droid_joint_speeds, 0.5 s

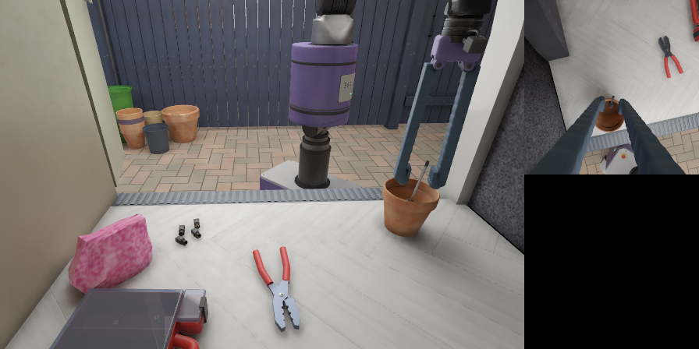R joints 41 52 90 0 37 24, 615 -509 706, 0 0 -100, -91 -42 0, 46. Torso joints 105. Camera 758 -1225 1043, -60 64 -47, 73 68 0

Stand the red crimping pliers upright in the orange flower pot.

[0.01, -0.03, -0.02, 0.00, 0.05, -0.01, 0.76, 0.000]
